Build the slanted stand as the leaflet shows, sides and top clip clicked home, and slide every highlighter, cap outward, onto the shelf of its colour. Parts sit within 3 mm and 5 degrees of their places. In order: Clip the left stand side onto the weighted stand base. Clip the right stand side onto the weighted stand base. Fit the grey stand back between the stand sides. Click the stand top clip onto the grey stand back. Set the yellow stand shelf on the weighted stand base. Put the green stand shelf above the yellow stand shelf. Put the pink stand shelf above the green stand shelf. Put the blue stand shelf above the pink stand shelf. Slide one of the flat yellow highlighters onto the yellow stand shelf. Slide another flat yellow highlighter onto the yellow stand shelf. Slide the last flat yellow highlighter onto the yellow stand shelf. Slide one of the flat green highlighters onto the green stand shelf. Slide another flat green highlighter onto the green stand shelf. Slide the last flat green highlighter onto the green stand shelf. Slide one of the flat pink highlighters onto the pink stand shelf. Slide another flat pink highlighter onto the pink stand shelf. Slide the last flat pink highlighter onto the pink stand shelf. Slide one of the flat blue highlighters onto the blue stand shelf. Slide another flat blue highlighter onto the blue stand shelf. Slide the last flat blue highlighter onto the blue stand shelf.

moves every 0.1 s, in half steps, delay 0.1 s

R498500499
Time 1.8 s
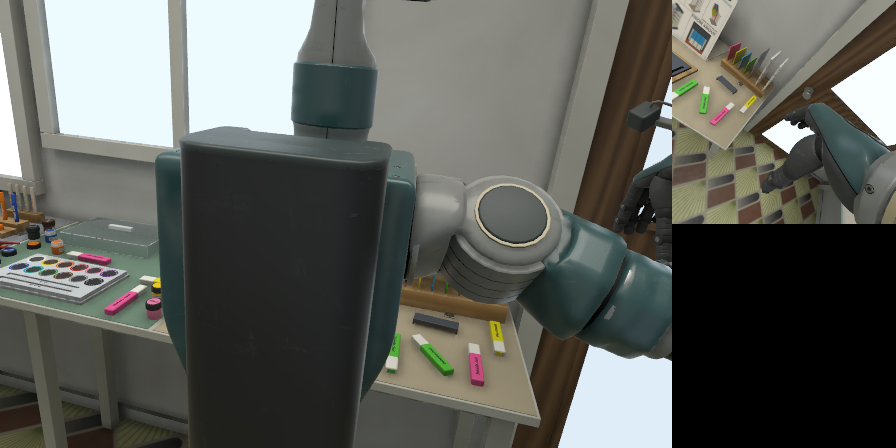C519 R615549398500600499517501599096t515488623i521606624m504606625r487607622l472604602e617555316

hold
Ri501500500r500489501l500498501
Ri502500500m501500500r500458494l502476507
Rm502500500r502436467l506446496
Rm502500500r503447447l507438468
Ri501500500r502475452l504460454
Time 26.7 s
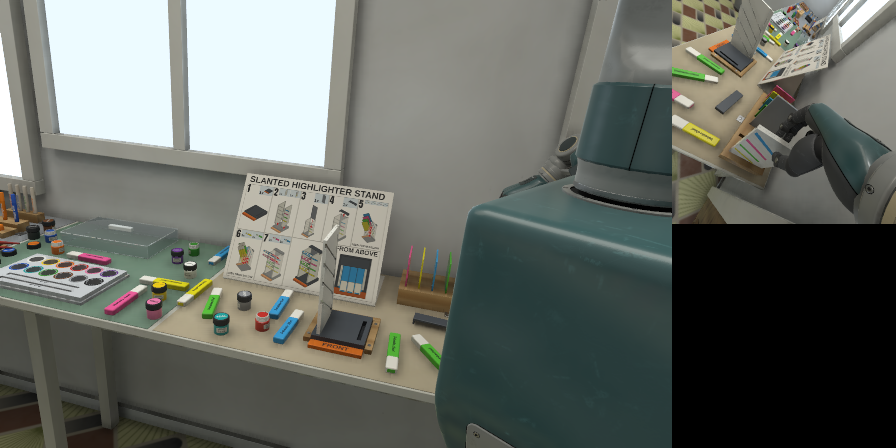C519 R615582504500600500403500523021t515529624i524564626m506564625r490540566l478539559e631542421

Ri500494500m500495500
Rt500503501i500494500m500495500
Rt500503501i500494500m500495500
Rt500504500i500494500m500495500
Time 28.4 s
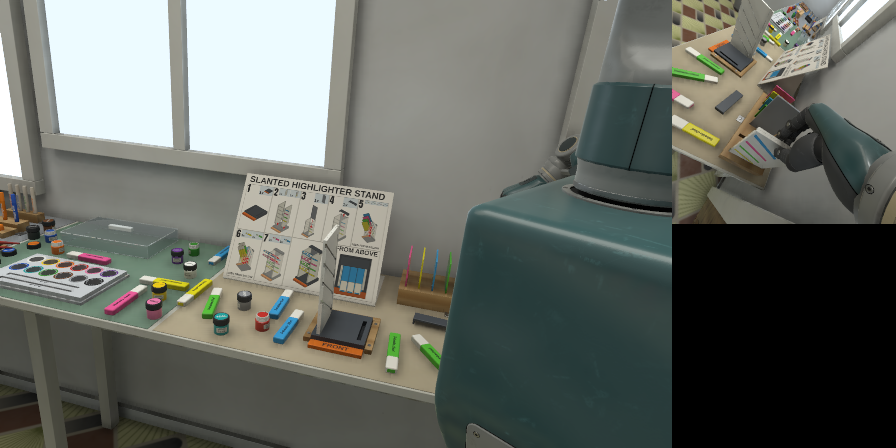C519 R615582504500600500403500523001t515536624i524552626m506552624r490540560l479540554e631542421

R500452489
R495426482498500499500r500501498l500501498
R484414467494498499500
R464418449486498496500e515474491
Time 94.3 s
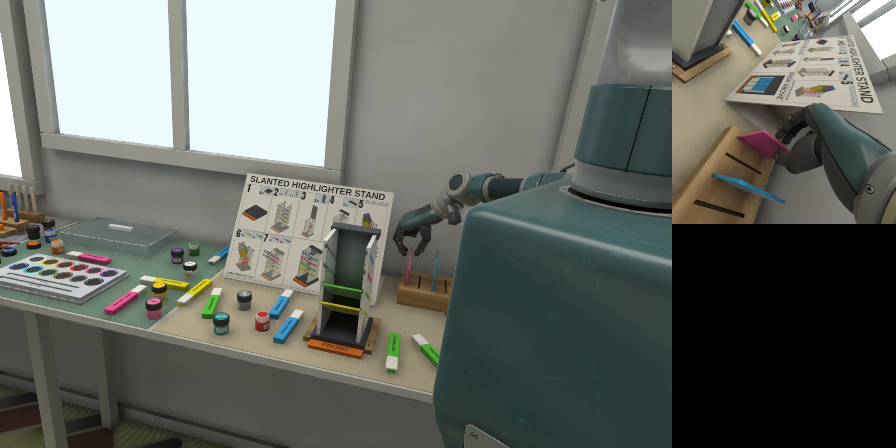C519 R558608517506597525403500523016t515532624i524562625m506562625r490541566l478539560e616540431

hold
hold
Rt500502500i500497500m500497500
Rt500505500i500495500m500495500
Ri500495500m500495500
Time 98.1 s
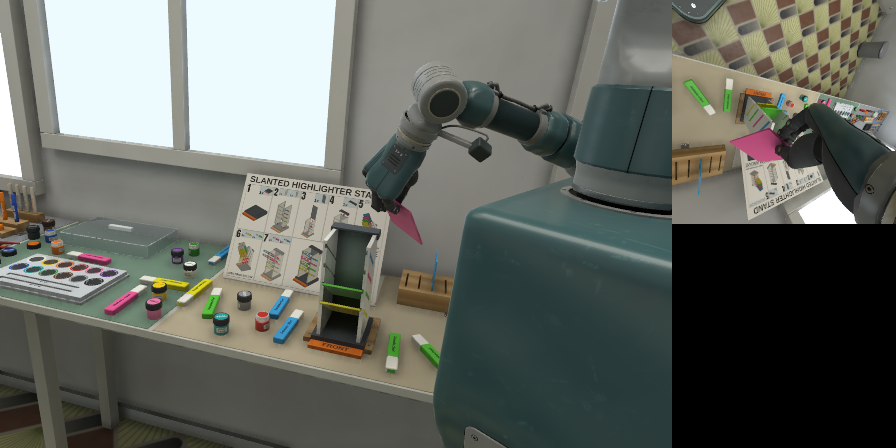C519 R529553436513563577441567455000t515541624i524553626m506553625r490542556l478541551e607520433

R415536411502446466500e377464526
R416564443499454469500
R427584478496464474500
R451580507495476482500
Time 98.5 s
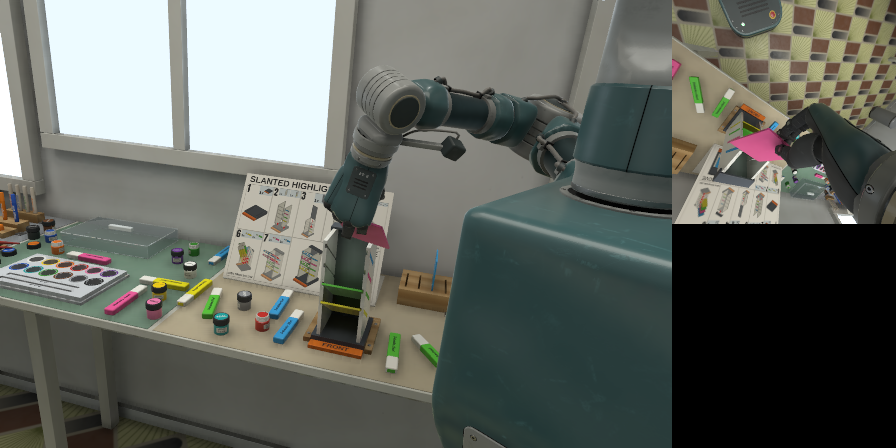C519 R511563421498560580477577441000t515541624i524553626m506553625r490542556l478541551e582517438

R479560521498486490500
R497534521499492497500
R501514512
hold
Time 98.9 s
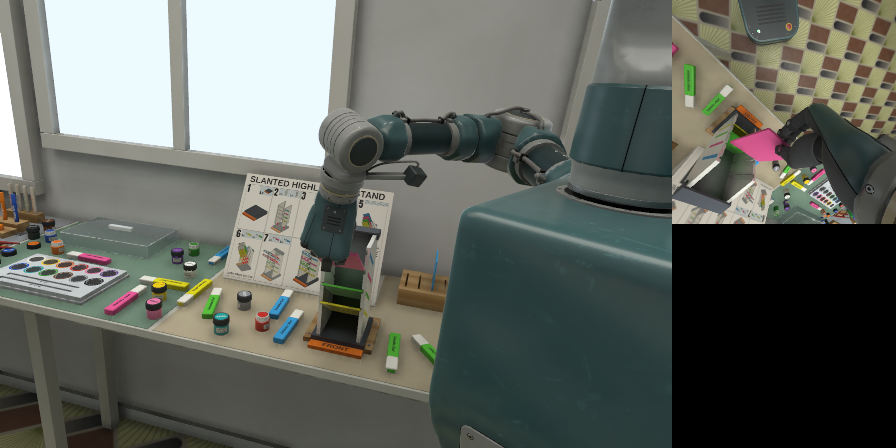C519 R506574425495562578488578438000t515541624i524553626m506553625r490542556l478541551e580521439

R497500497
hold
hold
hold
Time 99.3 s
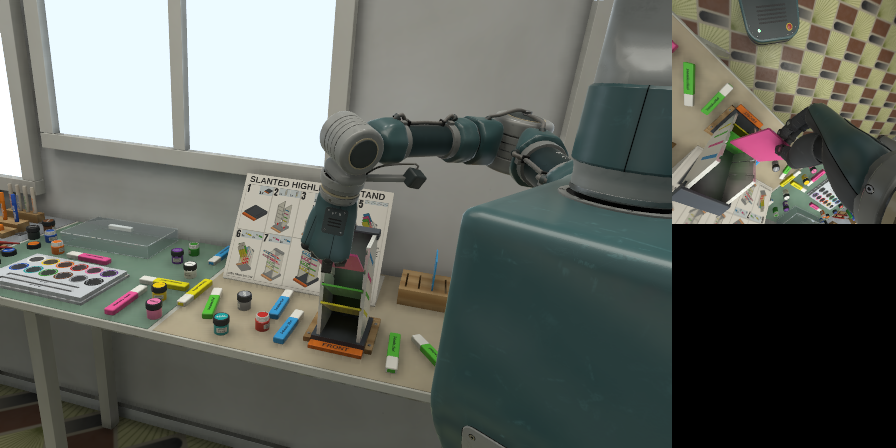C519 R506575426494562578488577438000t515541624i524553626m506553625r490542556l478541551e581522439

hold
R505504504502500501500
R506510511
R506512516
R504510515
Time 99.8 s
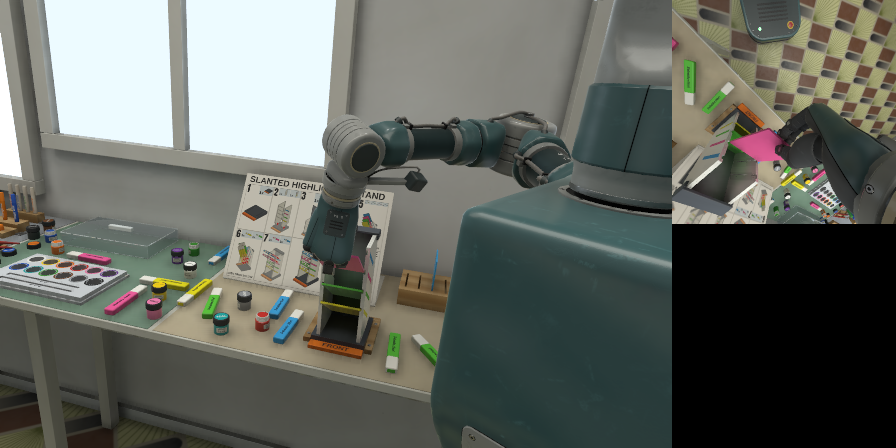C519 R507577428494562578488578438000t515541624i524553626m506553625r490542556l478541551e583523439

R505510513
R504508511
R502504505
Rt507544470i493474485
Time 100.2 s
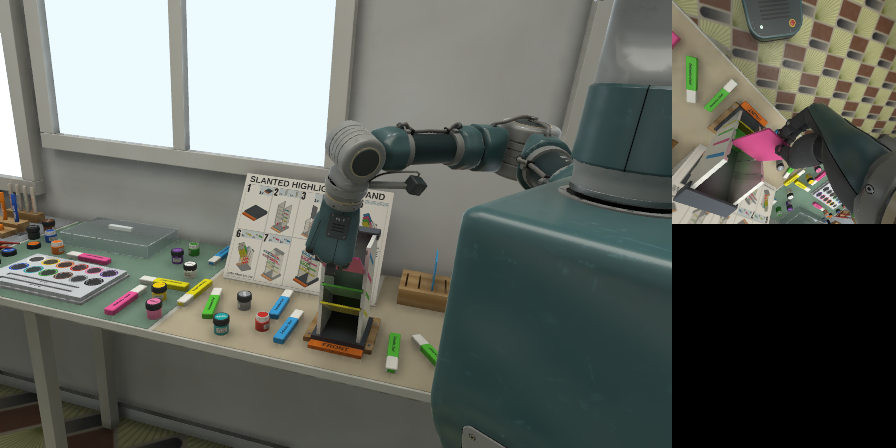C519 R508578431494562578488578438000t515541624i524553626m506553625r490542556l478541551e585524439

hold
hold
R507516518
R512532542
R517538556502502501500e536518498
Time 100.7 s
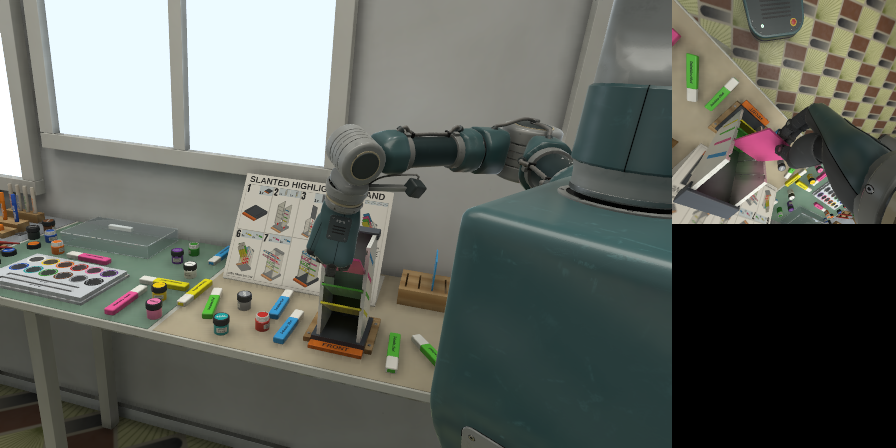C519 R509582436494562578488578438000t515541624i524553626m506553625r490542556l478541551e588526439

R517538556e532512497
R513536550
R511530544
R511526538
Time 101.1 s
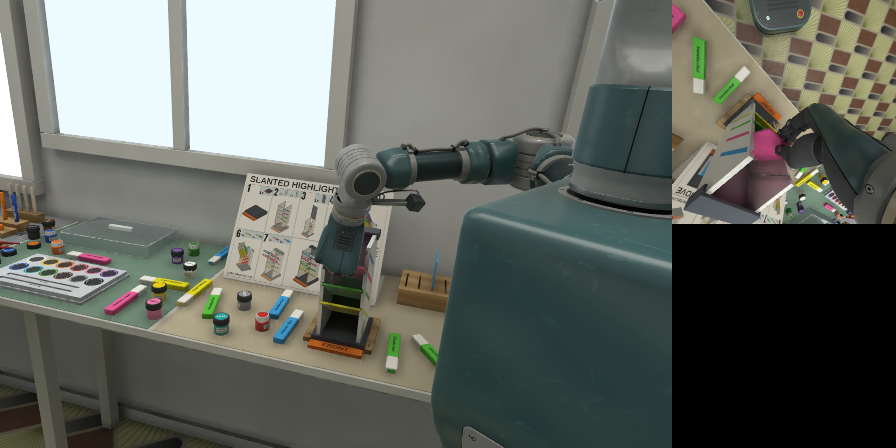C519 R511589446494561579488578438000t515541623i524553626m506553625r490542556l478541551e592528439

R510520531
R505510518
hold
hold
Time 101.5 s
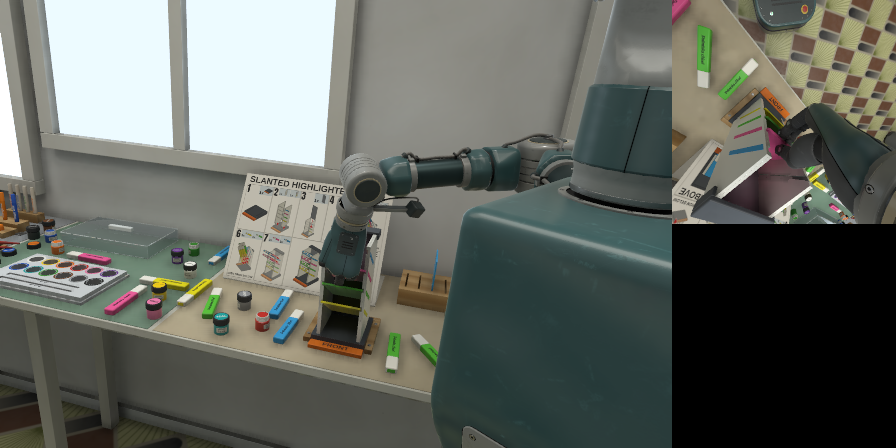C519 R513593452494561579487578438000t515541623i524553626m506553625r490542556l478541551e595531438

hold
Rt503525489i496486494m499487493
Rt501500500i500499500m500499500
Rt500499500i501501500m500501500
Rt501498500i501501500m501501500
Ri500501499m500501499
Rt500498500i499501499m500501499
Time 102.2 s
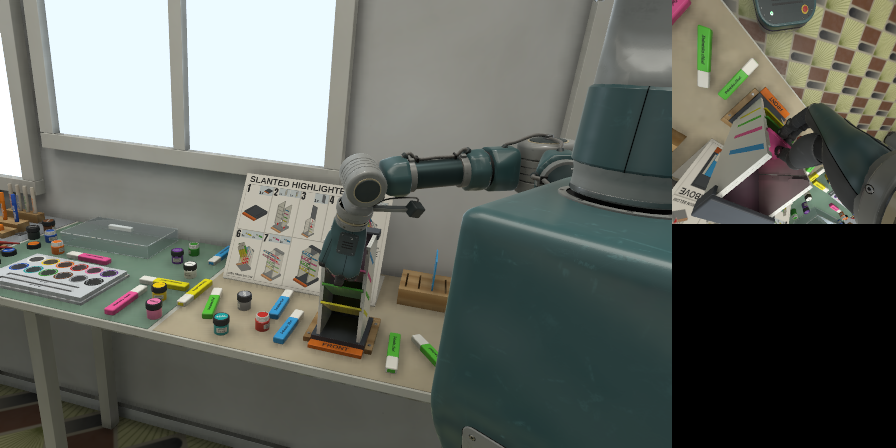C519 R513593452494561579488578438003t515538624i524556626m506556626r490542556l478541551e595531438

Rt500492500i500509499m500507499r500500503l500500502
Rt500493500m501508499r500499504l500499503
Ri500507499r500497504l501498506
Ri500501500m500502500r500498505
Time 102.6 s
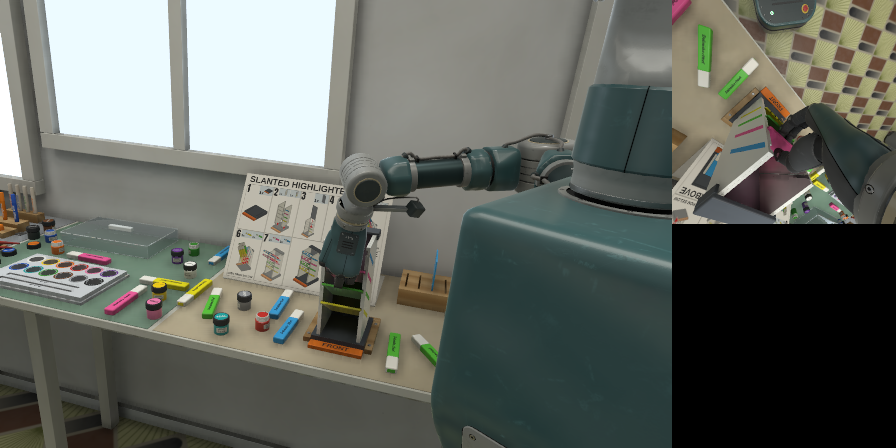C519 R513593452494561579487578439016t515532624i524564625m506563625r490542559l478541553e595531438

R497490483i500498500m500499500r500500504l500500503
R490474458t500500501m500498501r500500504l500500502
R506462442497506503500r500500502l500500502
R546460437492514512500i500499500r500500502
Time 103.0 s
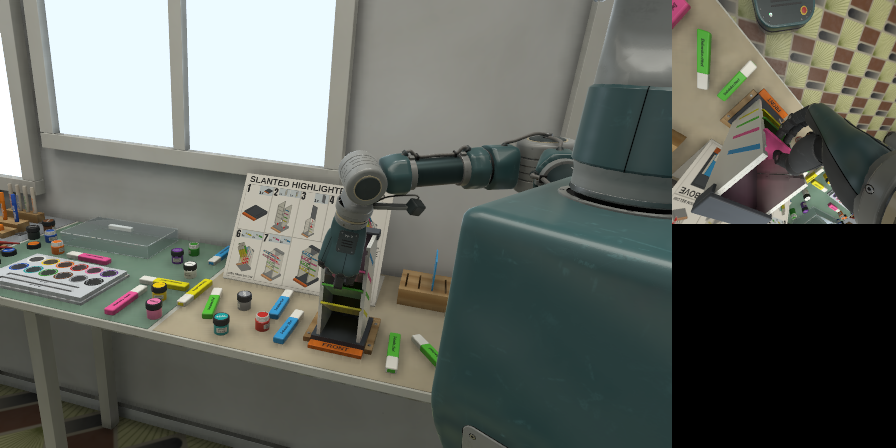C519 R512590446494562579487578438017t515531624i524563625m506563625r490540564l478540558e594529438

R587468458488522521500r500500502
R614478490487528525500l500500501
R620488525484534526500
R612492554482540529500
